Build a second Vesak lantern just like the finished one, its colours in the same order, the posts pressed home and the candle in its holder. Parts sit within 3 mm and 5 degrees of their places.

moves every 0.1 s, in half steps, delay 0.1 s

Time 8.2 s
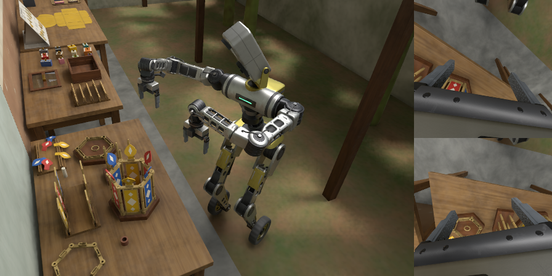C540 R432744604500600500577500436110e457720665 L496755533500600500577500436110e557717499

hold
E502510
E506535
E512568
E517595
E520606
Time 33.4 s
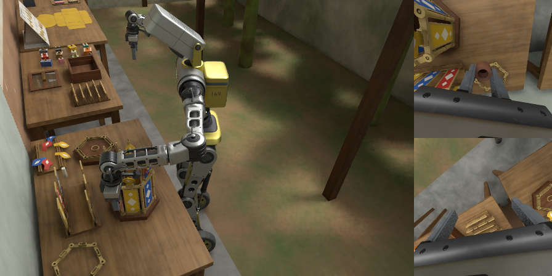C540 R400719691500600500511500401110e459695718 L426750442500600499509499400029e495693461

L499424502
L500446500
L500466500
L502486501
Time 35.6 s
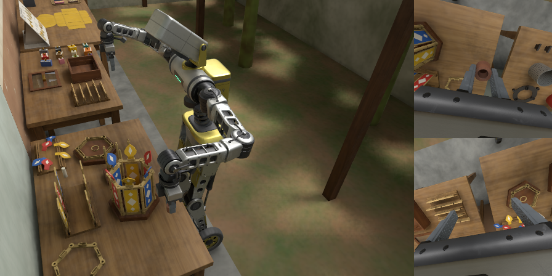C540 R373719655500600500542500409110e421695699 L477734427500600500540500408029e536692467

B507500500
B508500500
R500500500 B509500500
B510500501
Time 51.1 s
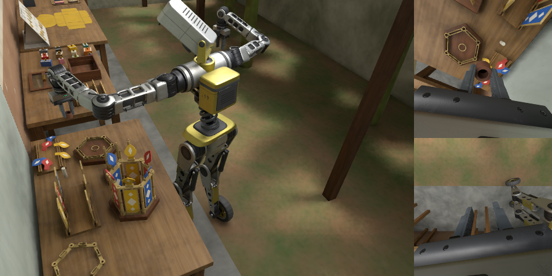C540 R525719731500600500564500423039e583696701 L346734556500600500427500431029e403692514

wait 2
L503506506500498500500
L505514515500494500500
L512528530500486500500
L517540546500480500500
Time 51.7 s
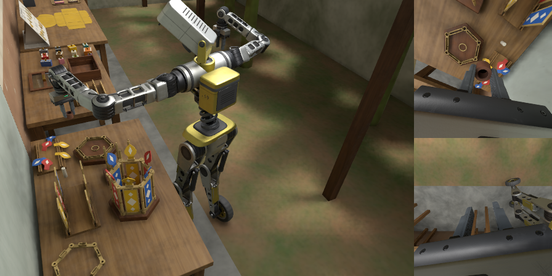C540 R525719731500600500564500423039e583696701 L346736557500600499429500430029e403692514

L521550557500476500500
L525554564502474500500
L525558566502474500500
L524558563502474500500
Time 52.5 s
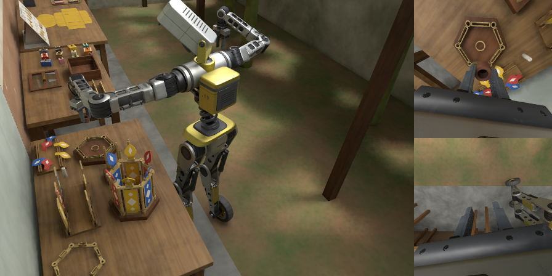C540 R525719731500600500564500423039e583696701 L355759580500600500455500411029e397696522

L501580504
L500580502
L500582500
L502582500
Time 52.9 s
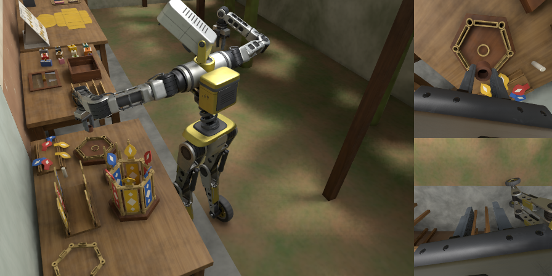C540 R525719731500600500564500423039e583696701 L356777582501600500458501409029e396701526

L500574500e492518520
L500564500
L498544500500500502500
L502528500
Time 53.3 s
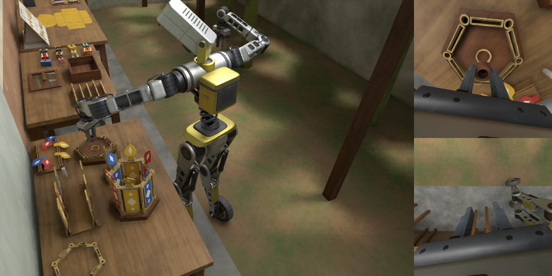C540 R525719731500600500564500423039e583696701 L356792582500600500458501409029e394705530

L500510498
L500502500
L500500500
hold
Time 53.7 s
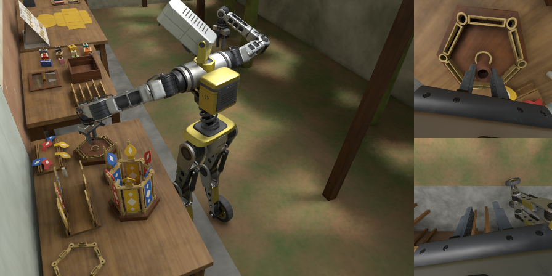C540 R525719731500600500564500423039e583696701 L356796582500600500458500409029e394706531

hold
L500502500
L502504500
L502510500
L502516500
L504518499
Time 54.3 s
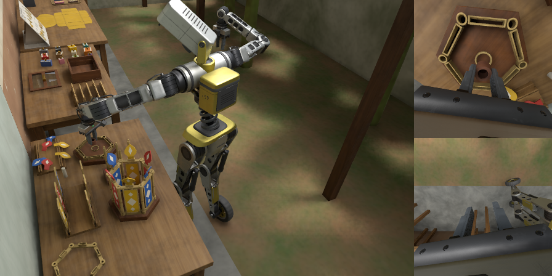C540 R525719731500600500564500423039e583696701 L356797582500600500458500409029e394707531

L504520497
L504518497
L504516499
L502512500
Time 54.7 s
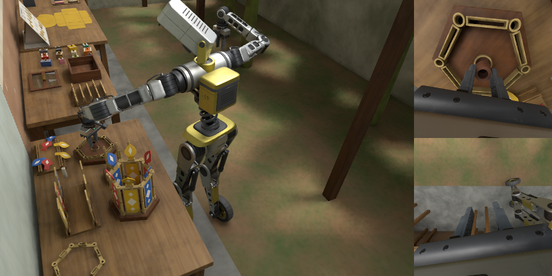C540 R525719731500600500564500423039e583696701 L357801582500600500458500409029e394708532

L500508500
hold
hold
hold
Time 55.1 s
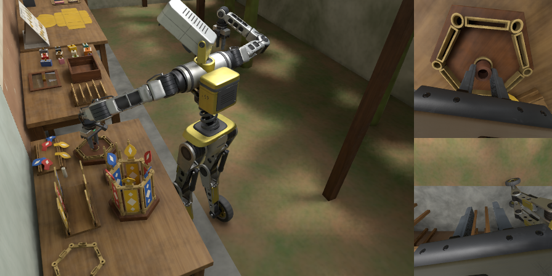C540 R525719731500600500564500423039e583696701 L357803581500600500458500409029e394709533

L502502500
hold
L502506500
L502508500
L500510498
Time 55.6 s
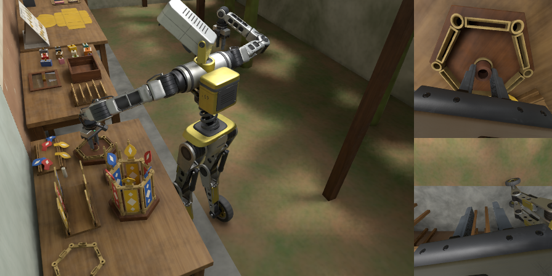C540 R525719731500600500564500423039e583696701 L358804581500600500458500409029e394709533

L500508498
L500506500
L500504500
L500504500
hold
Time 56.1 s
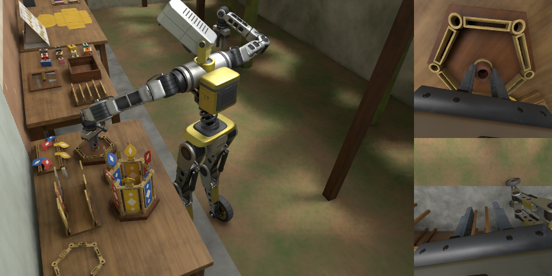C540 R525719731500600500564500423039e583696701 L358805581500600500458500409029e394710533

hold
L500506500500502500516
hold
L500504500500500500500
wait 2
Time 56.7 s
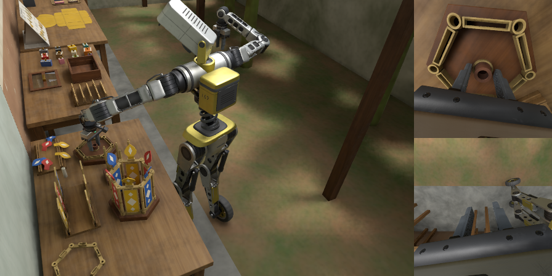C540 R525719731500600500564500423039e583696701 L358806581500600500457500410045e394711534

hold
L500500500
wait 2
L500494500
L500486500
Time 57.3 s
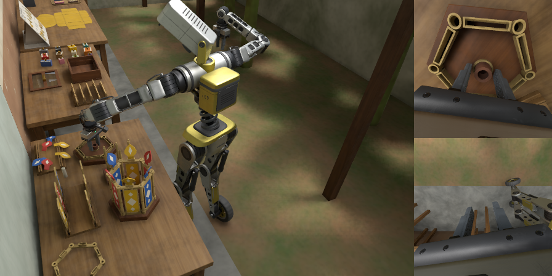C540 R525719731500600500564500423039e583696701 L358806581500600500457500410045e394711533

L500472500
L500460500
L497454496500498500500
L496452489500494502500
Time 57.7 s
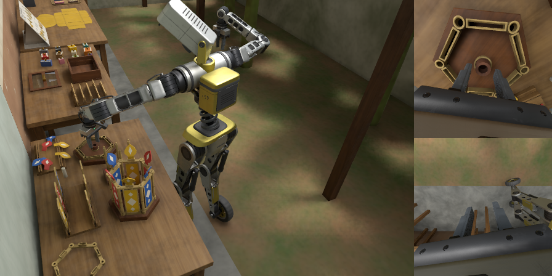C540 R525719731500600500564500423039e583696701 L358799581500600500457500409045e394708531

L490462478498488502500
L483472465499482504500
L475484454501476506500
L473492446501472506500
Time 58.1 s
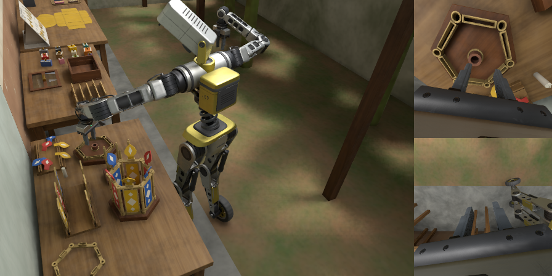C540 R525719731500600500564500423039e583696701 L355792576497600500467499406045e396704526

L471496443499470506500
L470496441500468508500
L470496441500468508500
L470494441500468508500
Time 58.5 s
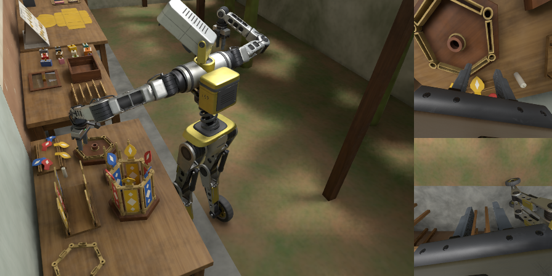C540 R525719731500600500564500423039e583696701 L349791563492600499489498401045e398701521

L470494441500470508500
L470494441502470508500
L470494441500470508500
L469494443500468508500
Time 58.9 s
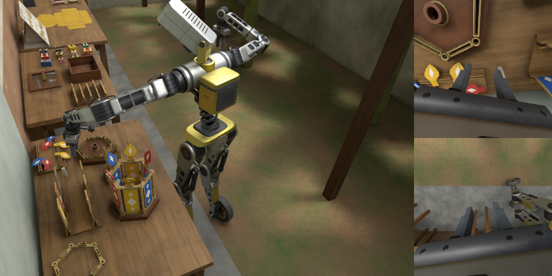C540 R525719731500600500564500423039e583696701 L342790551487599497512498401045e401699518

L470494441500468508500
L470496441500470508500
L474504450501476506500
L478512461501480504500
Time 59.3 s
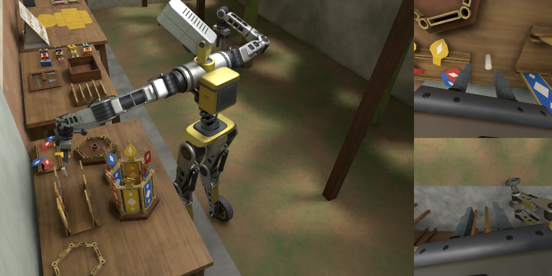C540 R525719731500600500564500423039e583696701 L336789538483598493534499406045e402698516

L485522474499486504500
L491528485
L495524493500498500500
L498516498
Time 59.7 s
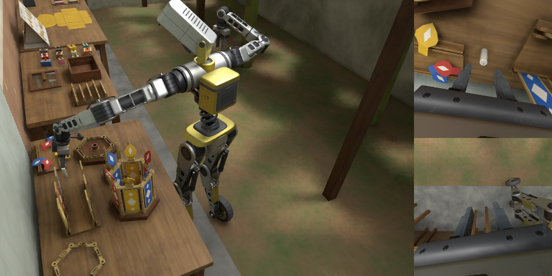C540 R525719731500600500564500423039e583696701 L333793533481598491542500409045e401700518

hold
hold
hold
L500506500
L498512500500500502493
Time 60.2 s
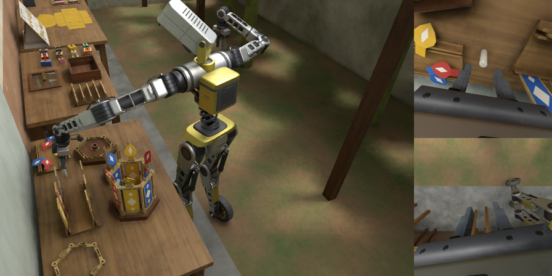C540 R525719731500600500564500423039e583696701 L333795533482598492542500409045e400701519

L496522499
L495530497e489512518
L498536498
L496534501500500500500
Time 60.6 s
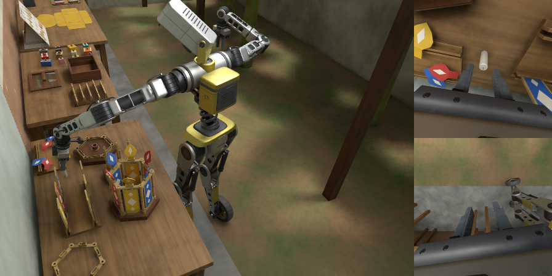C540 R525719731500600500564500423039e583696701 L332799533481598492542500409038e399703521

L500532498
L500524498500500500503
L500516500
L500510500500500500497
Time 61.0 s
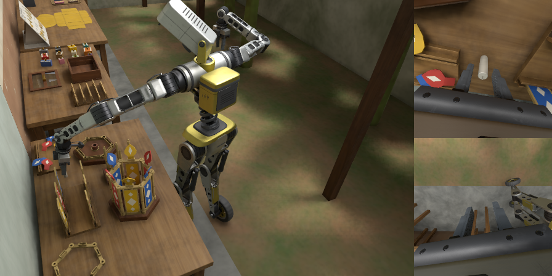C540 R525719731500600500564500423039e583696701 L332806533481598492542500409039e398707525

hold
hold
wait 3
L500500500500500500464
hold
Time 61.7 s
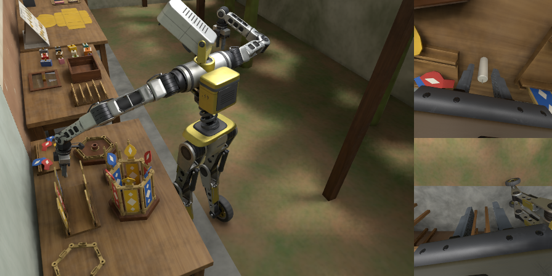C540 R525719731500600500564500423039e583696701 L332807533481598492542500409036e397708525

hold
hold
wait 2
L500492500
L500484500
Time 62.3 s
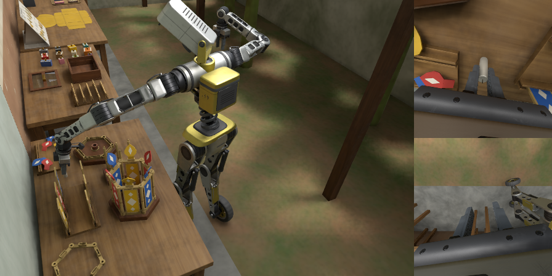C540 R525719731500600500564500423039e583696701 L332807533481598492542500409017e397708525

L500468500
L500454498
L500442498
L502436502
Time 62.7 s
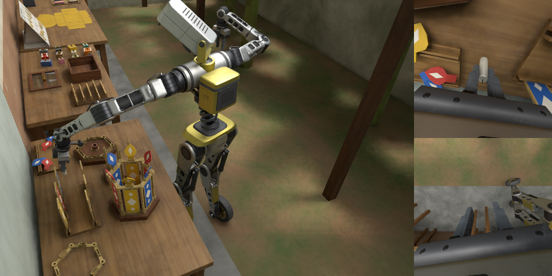C540 R525719731500600500564500423039e583696701 L332801533481598492542500409017e398704522

L507442513500506500500
L513454526500512500500
L523472544500518498500
L532486561500524498500
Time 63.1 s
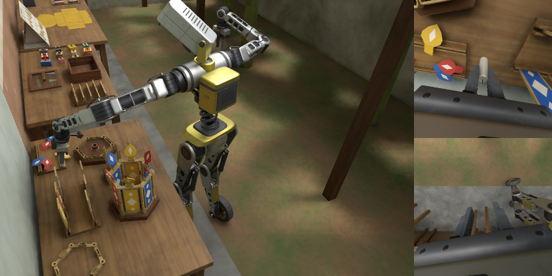C540 R525719731500600500564500423039e583696701 L333789536480598493538501408017e402698517

L536494572500530500500
L537498576500532500500
L540500578500532500500
L540502580500532500500
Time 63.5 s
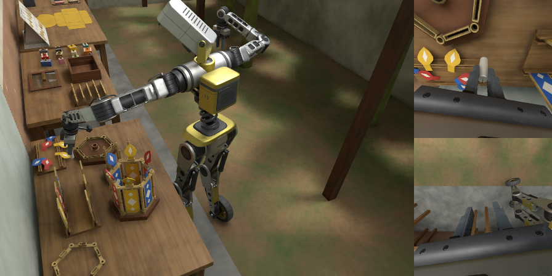C540 R525719731500600500564500423039e583696701 L340786550480598496519500402017e402697515

L542500578500532500500
L542500578502532500500
L542502578502532500500
L539504574500530500500
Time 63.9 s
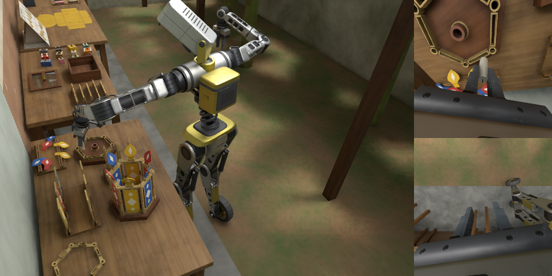C540 R525719731500600500564500423039e583696701 L349787566479598501495500400017e401698517

L532506561500524500500
L526510548500518500500
L516516530500512500500
L507518515500506498500
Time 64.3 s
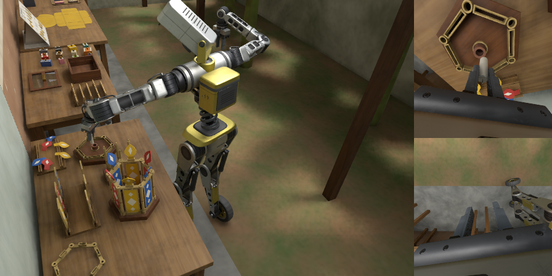C540 R525719731500600500564500423039e583696701 L356788580479598505477500403017e399701521

L501514504
L500510500
hold
hold
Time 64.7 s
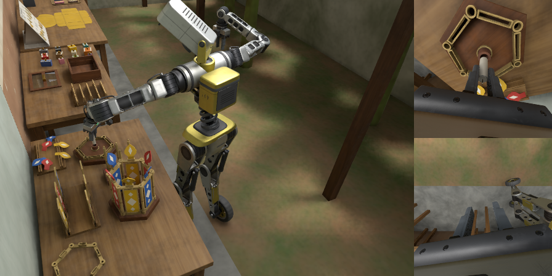C540 R525719731500600500564500423039e583696701 L357791581480598505474500403017e398703523

hold
L498502500
L498506498e496494503
L498508500
L498508500
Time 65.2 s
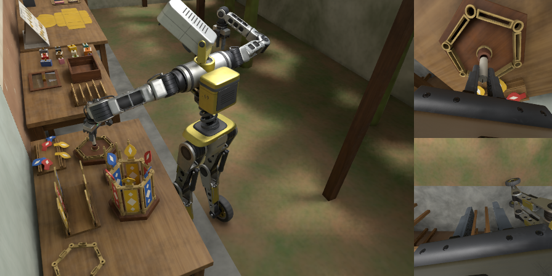C540 R525719731500600500564500423039e583696701 L357792581480598505474500403017e397702523

L500510500
L500512500
L500512500
L500510500
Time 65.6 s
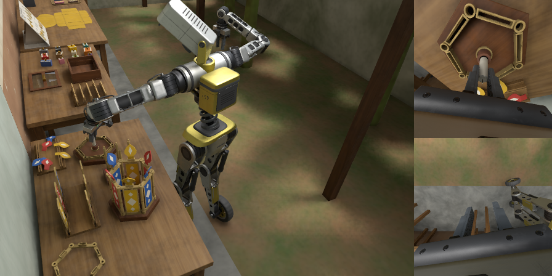C540 R525719731500600500564500423039e583696701 L357794581480598505474500403017e397703524

L498512500
L500514500
L500516500
L500516500
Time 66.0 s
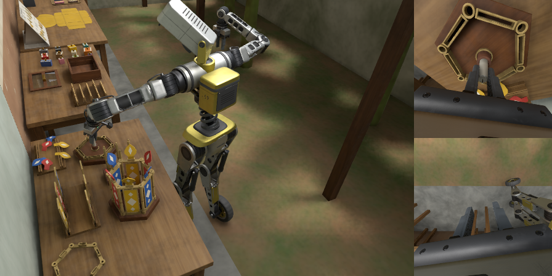C540 R525719731500600500564500423039e583696701 L357796582480598505474500403017e397704525

L500514500
L500510500
hold
hold
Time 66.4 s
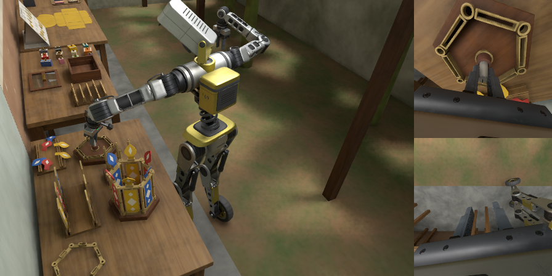C540 R526719731500600500564500423039e583696701 L356798582480598505474500403017e396705526

L500508498500500500516
hold
hold
hold
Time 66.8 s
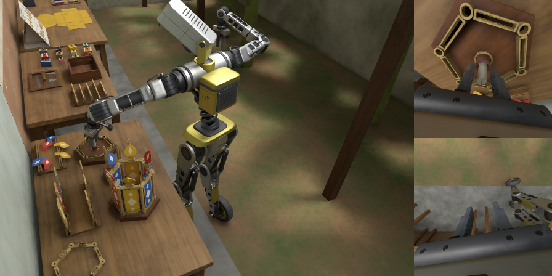C540 R525719731500600500564500423039e583696701 L356800581480598505474500403033e396705526

hold
hold
L500492500
L500482500
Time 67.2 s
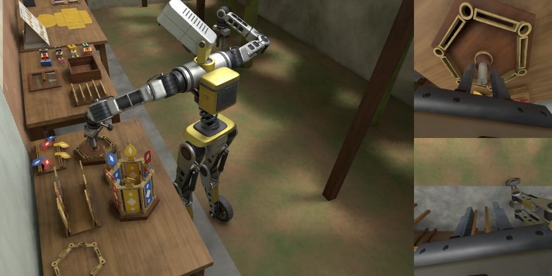C540 R525719731500600500564500423039e583696701 L356799581480598505474500403033e396705526

L500468500
L500454500
L502438498
L503428495500500498500
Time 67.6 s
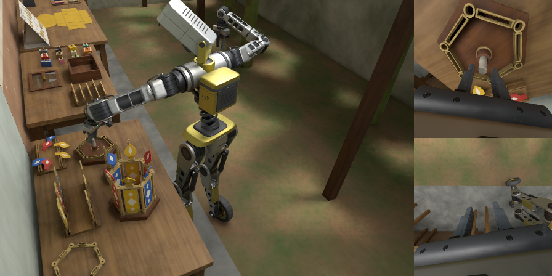C540 R525719731500600500564500423039e583696701 L356791581480598505474500403033e397703523

L506420491499500494500
L509414484498500492500
L514406479498500490500
L518402478498500488500
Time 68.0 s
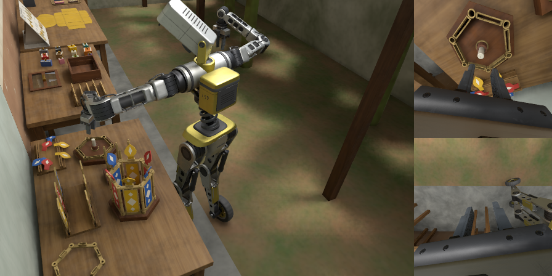C540 R525719731500600500564500423039e583696701 L358774579484599505474500403033e401697518

L518402476496500489500
L518404476496500489500
L516404477496500489500
L516404477498500488500
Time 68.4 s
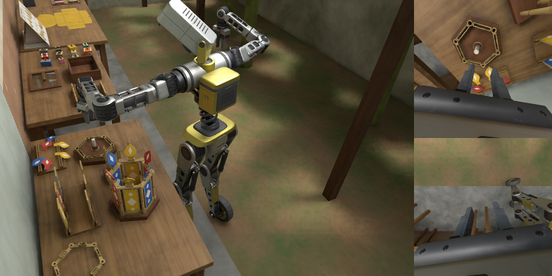C540 R525719731500600500564500423039e583696701 L362753574492600502474500403033e405693512

L514412477498500488500
L513426481496500491500
L508448488497500493500
L505468493
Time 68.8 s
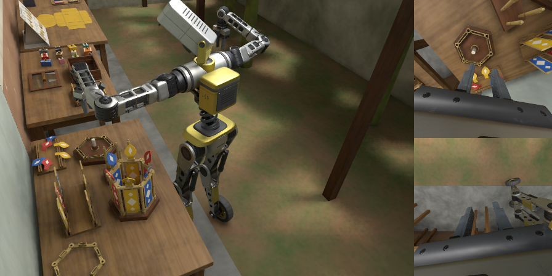C540 R525719731500600500564500423039e583696701 L365735569499600501474500403033e407691510

L501486496
hold
hold
hold
hold
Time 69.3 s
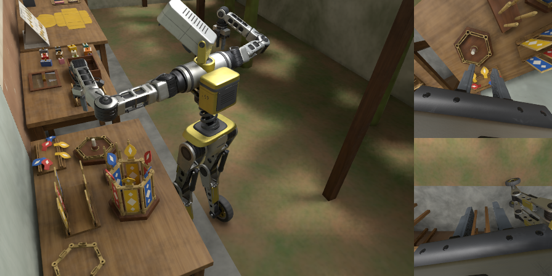C540 R525719731500600500564500423039e583696701 L365732568500600500474500403033e407691511

B501500500
B502500500
B504500500
B505500500
B506500500
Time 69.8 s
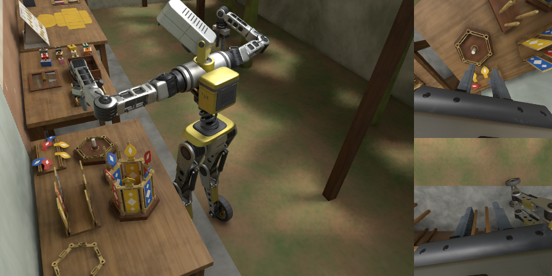C540 R525719732500600500564500423039e582696702 L364732569500600500474500403033e406691511

B506500500
B507500500
B508500500
B509500500
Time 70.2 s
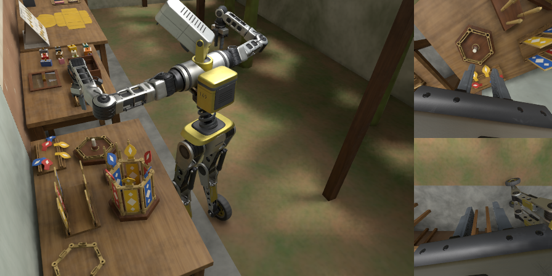C540 R523719734500600500564500423039e580696704 L363732571500600500474500403033e404691513

B510500500
B511500500
B511500500
B511500500
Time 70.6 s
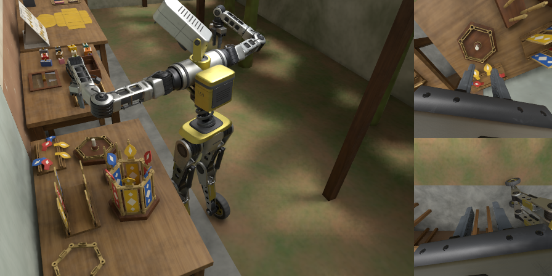C540 R520719737500600500564500423039e577696707 L359732574500600500474500403033e401691516

B510500500
B510500500
B511500500
B511500500
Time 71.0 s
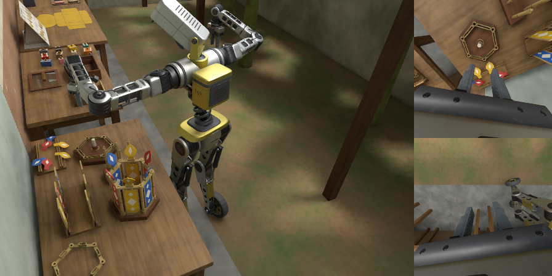C540 R516719740500600500564500423039e574696710 L356732577500600500474500403033e398691519

B510500500
B509500500
B508500500
B508500500
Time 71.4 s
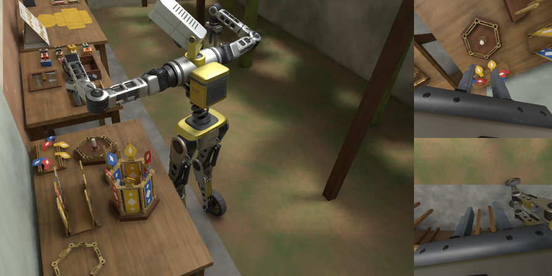C540 R513719743500600500564500423039e571696713 L353732580500600500474500403033e395691522

B507500500
B506500500
B505500500
B504500500
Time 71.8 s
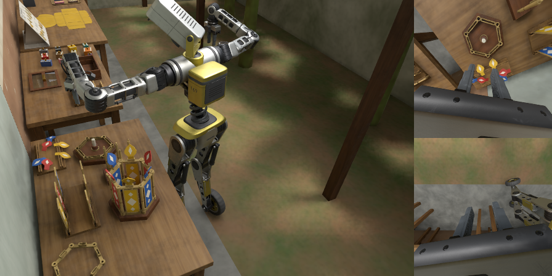C540 R511719745500600500564500423039e569696715 L351732583500600500474500403033e393691525

hold
B501500500
hold
hold
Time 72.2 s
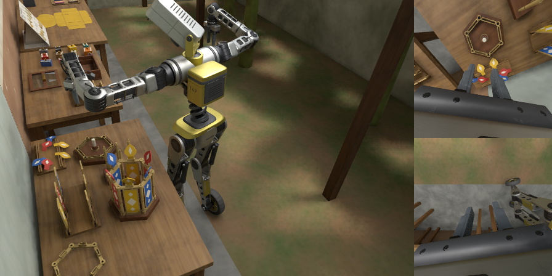C540 R511719746500600500564500423039e568696716 L351732583500600500474500403033e392691525

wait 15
B500500499
B500500491
B500500476
R502500500e505490497 L500500502 B500500464
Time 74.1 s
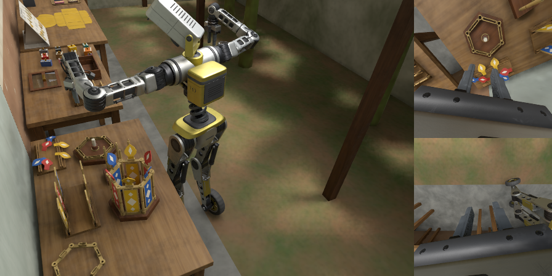C540 R513719745500600500562500422039e569696715 L350732586500600500472500404033e391691526

B500500464
B500500477
B502500490
R498500501e495510504 L499500498 B507500495
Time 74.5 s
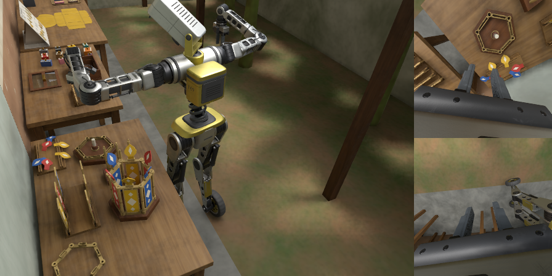C540 R525719743500600500555500417039e579695707 L349732598500600500464500407033e384690536

B510500495
hold
hold
B501500499
